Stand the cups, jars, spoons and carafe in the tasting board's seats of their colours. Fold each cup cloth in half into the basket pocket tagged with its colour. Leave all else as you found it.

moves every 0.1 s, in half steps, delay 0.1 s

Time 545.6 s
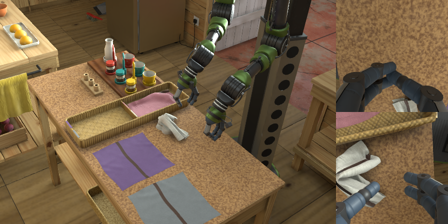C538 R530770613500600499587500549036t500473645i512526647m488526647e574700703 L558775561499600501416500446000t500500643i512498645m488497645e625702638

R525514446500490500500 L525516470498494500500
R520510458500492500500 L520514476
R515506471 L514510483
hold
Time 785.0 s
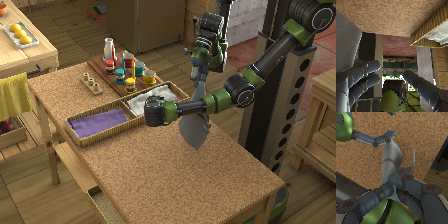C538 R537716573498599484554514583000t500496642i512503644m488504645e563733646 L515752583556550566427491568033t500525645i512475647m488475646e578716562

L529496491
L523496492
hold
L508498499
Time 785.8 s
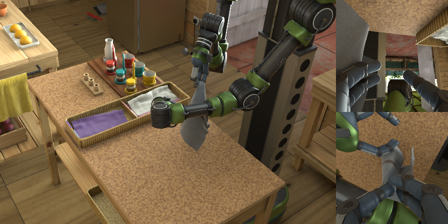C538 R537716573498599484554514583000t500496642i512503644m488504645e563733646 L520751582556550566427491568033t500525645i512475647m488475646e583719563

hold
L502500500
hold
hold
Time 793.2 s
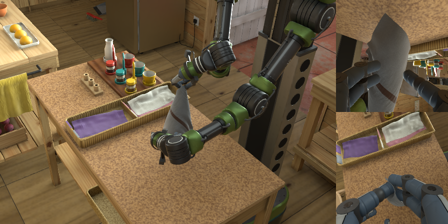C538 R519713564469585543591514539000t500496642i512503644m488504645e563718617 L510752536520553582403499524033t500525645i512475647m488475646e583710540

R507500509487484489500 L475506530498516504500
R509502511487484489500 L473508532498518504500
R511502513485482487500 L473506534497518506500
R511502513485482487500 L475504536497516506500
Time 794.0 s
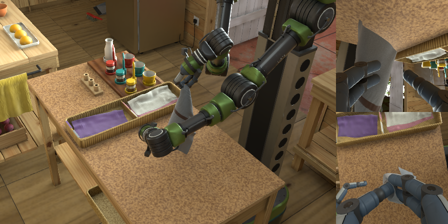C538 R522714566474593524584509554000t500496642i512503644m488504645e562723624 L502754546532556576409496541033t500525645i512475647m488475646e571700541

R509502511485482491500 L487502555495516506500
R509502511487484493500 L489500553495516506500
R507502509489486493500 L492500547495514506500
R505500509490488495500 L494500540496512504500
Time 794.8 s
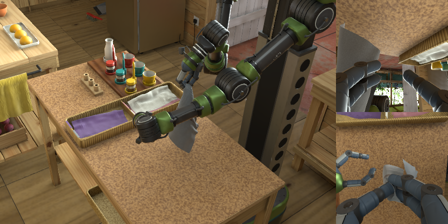C538 R524715568478597509575511565000t500496642i512503644m488504645e562727631 L499755558540561568416493554033t500525645i512475647m488475646e566699548

hold
hold
hold
hold
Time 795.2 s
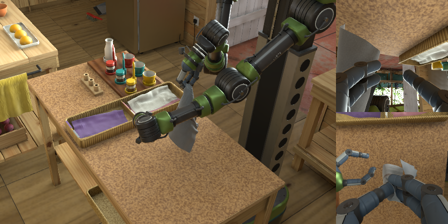C538 R524715568479597509575511565000t500496642i512503644m488504645e562727631 L499755558540561568417493555033t500525645i512475647m488475646e566699548

L504498502
hold
hold
hold
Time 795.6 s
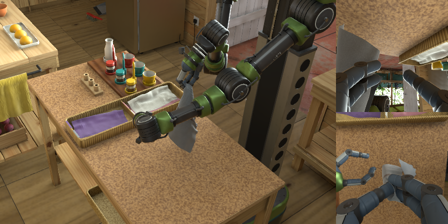C538 R524715568479597509575511565000t500496642i512503644m488504645e562727631 L499755558540561568417493555033t500525645i512475647m488475646e567699548

hold
hold
R500500502
hold
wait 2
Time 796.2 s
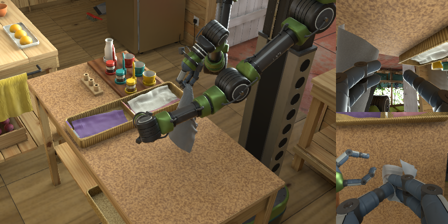C538 R524715568479597509575511565000t500496642i512503644m488504645e562727631 L499755558540561568417493555033t500525645i512475647m488475646e567699548

hold
hold
hold
hold
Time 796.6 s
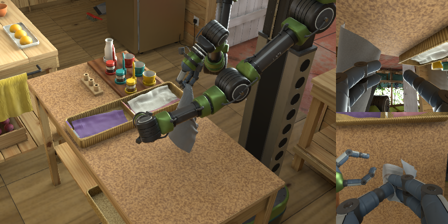C538 R524715568479597509575511565000t500496642i512503644m488504645e562727631 L499755558540561568417493555033t500525645i512475647m488475646e567699548

hold
R502498502 L503496516502504502500
L501494530502508504500i500501500
L500492546504512504500
L501490554504512504500
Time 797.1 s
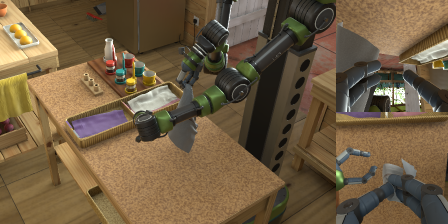C538 R524715568479597509575511565000t500496642i512503644m488504645e562727631 L499755561541561568418492557033t500525645i512475647m488475646e567700549

L505488553506514505500t500497499i500503499m500503499
L514486549508516505500t500499500i500501500m500501500
L524486542509518507500t500497500i500503500m500502500
L535486537511518509500t500500501i500500501
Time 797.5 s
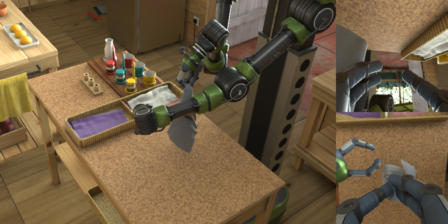C538 R524715568479597509575511565000t500496642i512503644m488504645e562727631 L500753568545560566423488563030t500524645i512477646m488476646e566702553

L543488534511518509500t500498500i500503500m500502500
L547488530509518509500t500501501i500499500m500500501
L546492524507514507500t500501500
L545492518506512505500m500499500
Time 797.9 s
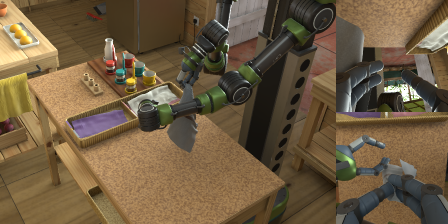C538 R524715568479597509575511565000t500496642i512503644m488504645e562727631 L506752573548559565430481569028t500523645i512478647m488477647e571708556

L543494512
L541494508502508500500
L540496504
L534496501
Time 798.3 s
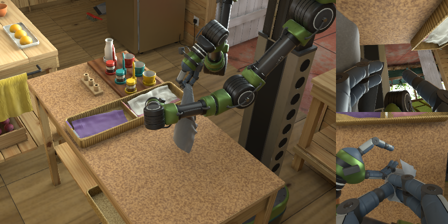C538 R524715568479597509575511565000t500496642i512503644m488504645e562727631 L513751575550559564434478572030t500524645i512477647m488477646e576713559

L524498500500502500500
hold
hold
hold
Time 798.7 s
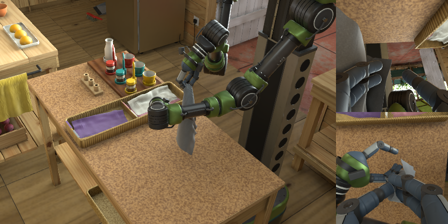C538 R524715568479597509575511565000t500496642i512503644m488504645e562727631 L516751575551559563435478573030t500524645i512477647m488477646e580716559

hold
hold
hold
hold
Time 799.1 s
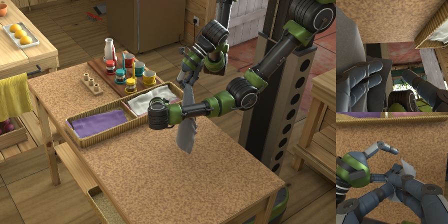C538 R524715568479597509575511565000t500496642i512503644m488504645e562727631 L517751575551559563435478573030t500524645i512477647m488477646e580716559

hold
hold
hold
hold
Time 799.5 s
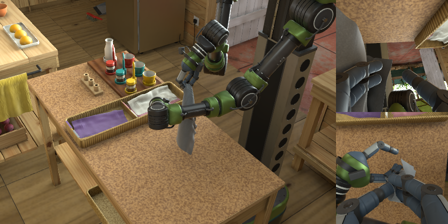C538 R524715568479597509575511565000t500496642i512503644m488504645e562727631 L517751575551559563435478573030t500524645i512477647m488477646e580716559

hold
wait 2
L508498503i500501500
L516498503
L526498504t500496499i500503499m500503499
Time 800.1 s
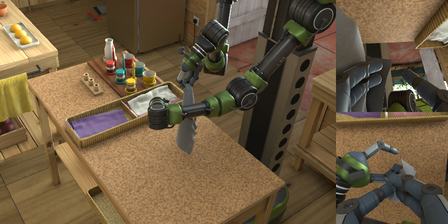C538 R524715568479597509575511565000t500496642i512503644m488504645e562727631 L517751575551559563435478573030t500524645i512477647m488477646e580716560

L532498505t500499500i500501500m500501500
L534498505t500497499i500503499m500502499
L534500505t500501501i500499501m500500501
L528498504
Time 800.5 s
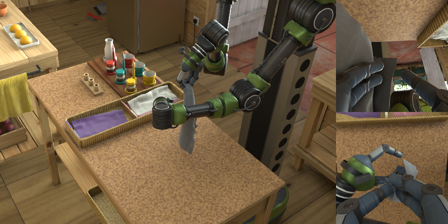C538 R524715568479597509575511565000t500496642i512503644m488504645e562727631 L521751575551559563435478573026t500522645i512479646m488478646e584719561

L524498504
L516498503
hold
hold
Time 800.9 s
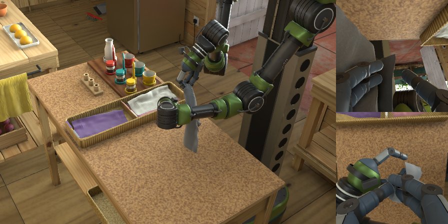C538 R524715568479597509575511565000t500496642i512503644m488504645e562727631 L525750575551559563435478573028t500523646i512478647m488478647e587722562

hold
hold
hold
hold
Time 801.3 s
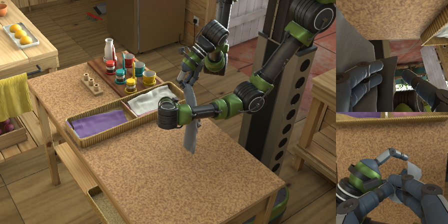C538 R524715568479597509575511565000t500496642i512503644m488504645e562727631 L525751575551559563435478573028t500523646i512478647m488478647e588722562

hold
hold
hold
hold
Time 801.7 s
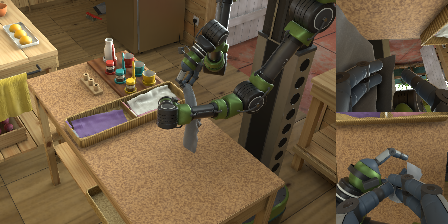C538 R524715568479597509575511565000t500496642i512503644m488504645e562727631 L525751575551559563435478573028t500523646i512478647m488478647e588722562

hold
hold
hold
hold
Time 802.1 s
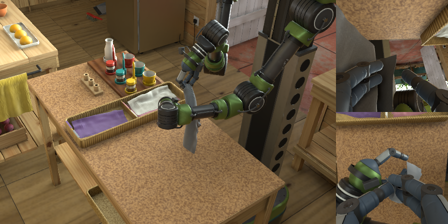C538 R524715568479597509575511565000t500496642i512503644m488504645e562727631 L525751575551559563435478573028t500523646i512478647m488478647e588722562

hold
R496500502 L504500502t500498500i500502500m500502500
R490500499 L508500505t500499500m500501500
R484500499 L514500505t500494498i500505498m500504498
R482498496 L515498507t500497500i500503500m500503500
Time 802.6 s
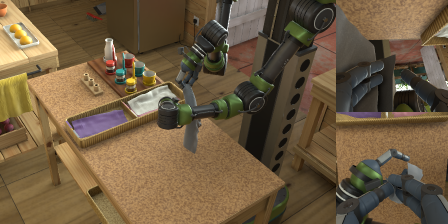C538 R523715568479597509575511565000t500496642i512503644m488504645e562727631 L526751576551559563435478573026t500522646i512479647m488479647e588722562

R482498498 L515498507t500495499i500505499m500504499
R486498499 L513500507t500491497i500508498m500508498
R490500499 Lt500501500i500499500m500500501
Lt500503501i500497501m500498501
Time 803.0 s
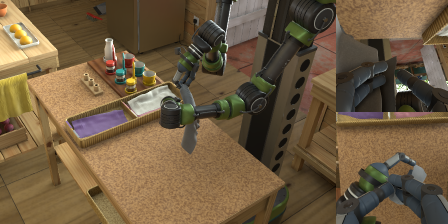C538 R520715568479597509575511565000t500496642i512503644m488504645e560726631 L528751576551559563435478573011t500514644i512486645m488485645e590724563

L502498502i500496501
hold
R502498502
hold
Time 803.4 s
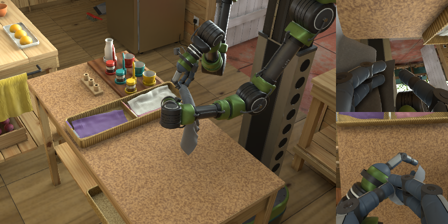C538 R519715567479597509575511565000t500496642i512503644m488504645e560726631 L528751577551558563435478573019t500519645i512482646m488482647e590724563

hold
hold
hold
hold
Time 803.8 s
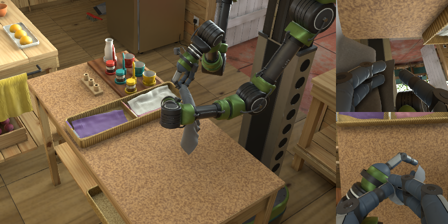C538 R519715567479597509575511565000t500496642i512503644m488504645e560726631 L528751577551559563435478573020t500519645i512482646m488482647e590724563

R502494502 L502494502
R502482502e498484498 L502482502e496482498
R502464502e498466498 L502464502e496464498
R502446502e498448496 L502446502e496448498
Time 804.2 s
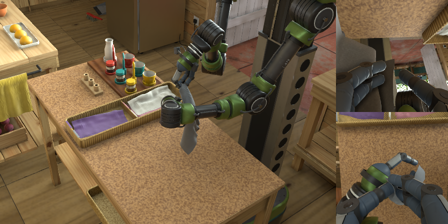C538 R519714567479597509575511565000t500496642i512503644m488504645e560726630 L528749576551558563435478573020t500519645i512482646m488482647e590724563

R502432502e497440492 L502434502e496442498
R502432502e497440494 L502434502e496440498
R502436502e498440496 L502436502e496440498
R500440502e498442498 L502440502e496440498
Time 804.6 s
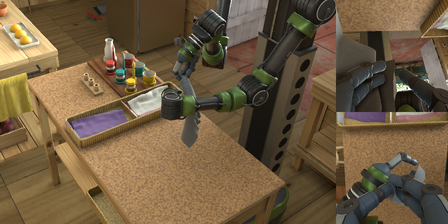C538 R520704567479597508575511565000t500496642i512503644m488504645e560717629 L528739577551559563435478573020t500519645i512482646m488482647e590715563

R500446502e500444502 L502444502e496440498
R502458502e501450508 L502458502e496444498
hold
hold
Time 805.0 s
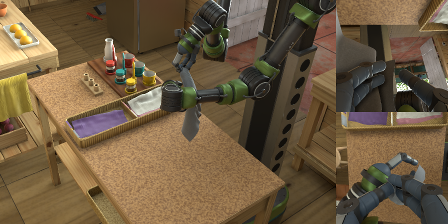C538 R519696567479597509575511565000t500496642i512503644m488504645e560708630 L528731576551558563435478573020t500519645i512482646m488482647e590706563

hold
hold
hold
hold
